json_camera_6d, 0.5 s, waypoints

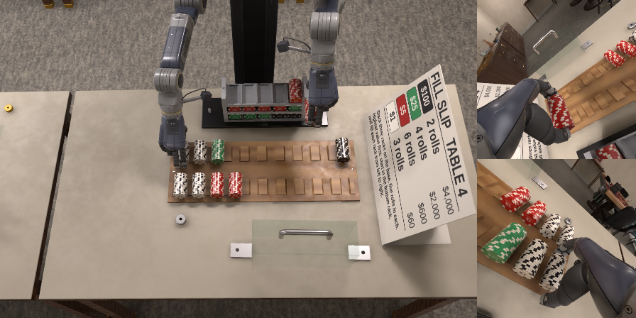R -170 -25 1428, 3 43 90, 0 90 -43, 82, tips 15 -2 124, 24 96 125, 6 95 125, -10 40 66, -21 39 59. L 203 -134 1288, 3 44 90, 0 -90 44, 61, tips 15 -9 125, 23 -85 125, 6 -85 125, -10 -42 56, -22 -42 51. Base. Camera 1303, -3 -43 -90
{"right": {"position": [-0.170, -0.025, 1.428], "rotation": [0.999, -0.013, -0.032, -0.002, 0.902, -0.431], "gripper": 0.082, "thumb": [0.015, -0.002, 0.124], "index": [0.024, 0.096, 0.125], "middle": [0.006, 0.095, 0.125], "ring": [-0.010, 0.040, 0.066], "little": [-0.021, 0.039, 0.059]}, "left": {"position": [0.203, -0.134, 1.288], "rotation": [-1.000, 0.015, 0.026, -0.003, -0.900, 0.436], "gripper": 0.061, "thumb": [0.015, -0.009, 0.125], "index": [0.023, -0.085, 0.125], "middle": [0.006, -0.085, 0.125], "ring": [-0.010, -0.042, 0.056], "little": [-0.022, -0.042, 0.051]}, "base": [0.000, 0.000, 0.000]}

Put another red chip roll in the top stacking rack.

{"right": {"position": [-0.170, -0.025, 1.428], "rotation": [0.999, -0.013, -0.032, -0.002, 0.902, -0.431], "gripper": 0.082, "thumb": [0.015, -0.002, 0.124], "index": [0.024, 0.096, 0.125], "middle": [0.006, 0.095, 0.125], "ring": [-0.010, 0.040, 0.066], "little": [-0.021, 0.039, 0.059]}, "left": {"position": [0.128, -0.222, 1.340], "rotation": [-1.000, 0.014, 0.025, -0.002, -0.902, 0.432], "gripper": 0.046, "thumb": [0.016, -0.033, 0.122], "index": [0.023, -0.072, 0.124], "middle": [0.006, -0.073, 0.123], "ring": [-0.010, -0.042, 0.056], "little": [-0.022, -0.042, 0.051]}, "base": [0.000, 0.000, 0.000]}
